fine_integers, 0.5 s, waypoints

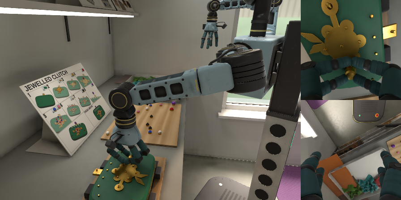R 365 -247 327, 0 0 -100, 0 100 0, 112, tips 19 -66 131, 19 66 131, -19 66 131, -19 -66 131. L 220 626 59, 0 -1 -100, 97 23 -1, 0, tips 19 7 108, 19 -7 108, -19 -13 108, -19 12 109. Base. Camera -167 1001 476, 58 -73 -36, -78 -62 0
36499,-24721,32696,3,-31397,-9,11170,1858,-6585,13116,1857,6569,13122,-1857,6569,13121,-1857,-6569,13122,22014,62631,5885,19505,24616,-129,0,1857,675,10779,1857,-659,10782,-1857,-1284,10800,-1857,1180,10887,0,0,0

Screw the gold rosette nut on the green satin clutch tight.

36470,-24824,32703,5,-31405,-33,11170,1858,-6583,13116,1857,6567,13123,-1857,6567,13122,-1857,-6567,13123,22324,62615,5717,21997,22467,-53,21,1857,609,10732,1857,-609,10743,-1857,-998,10698,-1857,650,10620,16,-22,1
